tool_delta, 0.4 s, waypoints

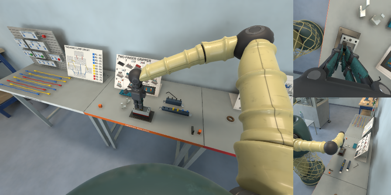R -52 583 505, 1 100 0, 29 0 96, 9. Base. Head -6 45. Camera 706, 0 71 70, 100 0 0

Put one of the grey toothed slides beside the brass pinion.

R500501509500500501491 B500500500
